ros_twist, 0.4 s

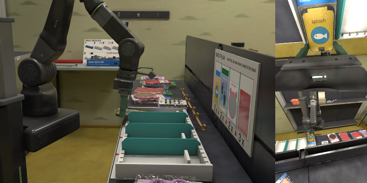R 42 -402 38, -5 11 -99, -93 -38 0, 85. Base. Camera -909 -870 342, 90 39 -22, 40 -92 0

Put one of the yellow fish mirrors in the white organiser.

twist: {linear: {x: 0.002, y: -0.002, z: -0.009}, angular: {x: 0.00, y: 0.00, z: 0.00}}
gripper: {position: 0.079}
cmd_vel: {linear: {x: 0.000, y: 0.000}, angular: {z: 0.000}}
